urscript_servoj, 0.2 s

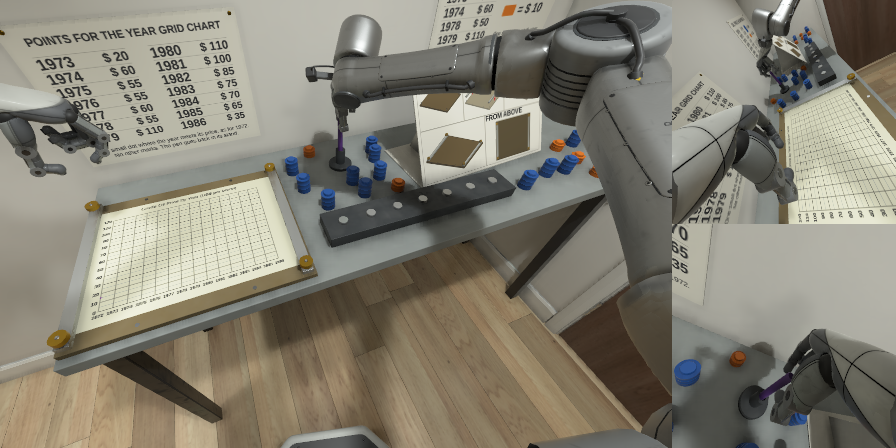R joints 94 42 -93 84 66 -59 73, 811 -99 900, 0 0 -100, 100 -1 0, 16, tips 16 28 122, 17 74 124, 7 47 80, -11 44 72. L joints 91 95 -82 112 123 -55 -27, 576 365 982, 1 0 -100, -54 84 0, 20, tips 16 -25 122, 17 -76 123, 7 -47 80, -11 -44 71. Torso joints 578. Base. Camera 135 -8 1275, 67 -8 -74, -12 -99 0
servoj([1.6441, 0.7323, -1.6187, 1.4647, 1.1566, -1.0297, 1.2755]) # right
rq_move(215) # right
set_thumb([0.016, 0.028, 0.122]) # right
set_index([0.017, 0.074, 0.124]) # right
set_middle([0.007, 0.047, 0.080]) # right
set_ring([-0.011, 0.044, 0.072]) # right
servoj([1.5961, 1.6555, -1.4235, 1.9599, 2.1513, -0.9553, -0.4686]) # left
rq_move(206) # left
set_thumb([0.016, -0.025, 0.122]) # left
set_index([0.017, -0.076, 0.123]) # left
set_middle([0.007, -0.047, 0.080]) # left
set_ring([-0.011, -0.044, 0.071]) # left
set_torso([0.578])
set_base([0.000, 0.000, 0.0000])

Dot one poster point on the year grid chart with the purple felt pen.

servoj([1.6412, 0.7327, -1.6188, 1.4648, 1.1530, -1.0275, 1.2781]) # right
set_thumb([0.016, 0.029, 0.122]) # right
set_index([0.017, 0.073, 0.124]) # right
set_middle([0.006, 0.047, 0.080]) # right
rq_move(207) # left
set_thumb([0.015, -0.025, 0.122]) # left
set_ring([-0.011, -0.043, 0.071]) # left
set_base([0.000, 0.000, -0.0001])
